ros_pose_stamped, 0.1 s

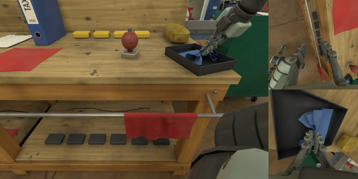R 312 -660 919, 48 -23 -85, 77 -35 53, 4. L 651 103 1047, 24 -24 -94, 66 -67 34, 44. Camera 130 -62 1107, 58 -58 -57, -70 -71 0
right_pose: {position: {x: 0.3120, y: -0.6599, z: 0.9185}, orientation: {x: 0.809, y: 0.520, z: 0.146, w: 0.233}}
right_gripper: {position: 0.0041}
left_pose: {position: {x: 0.6509, y: 0.1029, z: 1.0471}, orientation: {x: 0.911, y: 0.374, z: 0.068, w: 0.161}}
left_gripper: {position: 0.0441}

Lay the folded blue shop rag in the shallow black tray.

right_pose: {position: {x: 0.2973, y: -0.6530, z: 0.9016}, orientation: {x: 0.808, y: 0.518, z: 0.151, w: 0.236}}
right_gripper: {position: 0.0000}
left_pose: {position: {x: 0.6510, y: 0.1029, z: 1.0472}, orientation: {x: 0.911, y: 0.374, z: 0.068, w: 0.161}}
